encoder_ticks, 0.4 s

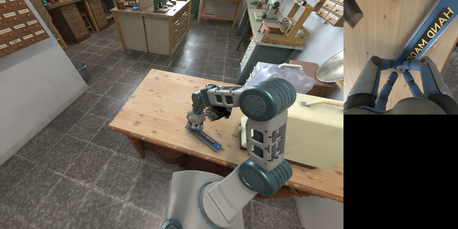R joints 49 -87 26 111 0 44 -97, 459 105 49, 0 0 -100, -71 70 0, 30, tips 0 -25 157, 21 0 156, 0 24 157, -24 0 158. Torso joints 541. Camera 14 176 726, 60 10 -79, 17 -99 0
2602,1055,2340,3308,2051,2543,941,30,0,-25,157,21,0,156,0,24,157,-24,0,158,541

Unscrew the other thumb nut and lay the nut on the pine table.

2608,1054,2341,3308,2045,2541,1535,30,0,-25,157,24,0,158,0,24,157,-24,0,158,541
